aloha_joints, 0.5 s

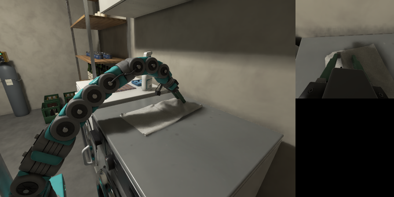R joints 16 12 -8 6 7 25 9, 807 -42 867, 65 -11 -75, -17 -98 0, 46. Torso joints 214. Camera 233 -537 1155, 53 77 -37, 83 -56 2
[0.272, 0.216, -0.137, 0.111, 0.121, 0.436, 0.166, 0.58, 0.214]

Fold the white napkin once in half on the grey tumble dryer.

[0.271, 0.215, -0.137, 0.113, 0.122, 0.433, 0.166, 0.58, 0.214]
